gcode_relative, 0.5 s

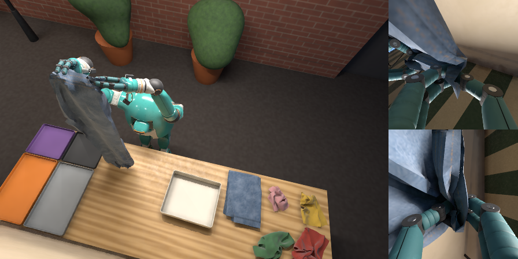R 394 -85 1866, 77 26 59, -61 0 79, 1, tips 0 -9 143, 12 10 148, -12 10 149. L 397 54 1865, 52 -71 47, 53 70 47, 0, tips 0 7 144, 12 -8 146, -12 -4 146. Base. Camera 836 486 2483, -48 -6 -87, -23 97 5

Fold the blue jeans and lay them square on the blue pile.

T1 G91 G1 X-0.5 Y-0.2 Z0.5 A0.0 B0.0 C0.0 S0.0
T2 G91 G1 X0.1 Y-0.4 Z0.5
